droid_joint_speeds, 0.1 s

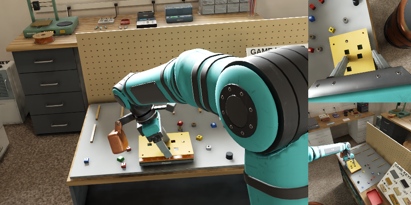R joints -2 13 104 -23 75 -57, 714 -57 796, -16 -39 -91, -92 38 0, 73. Base. Camera -30 287 1412, 81 -34 -49, -42 -91 -6

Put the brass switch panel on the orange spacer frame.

[0.00, 0.01, 0.01, 0.00, -0.02, 0.01, 0.43, 0.000, 0.000, 0.00]
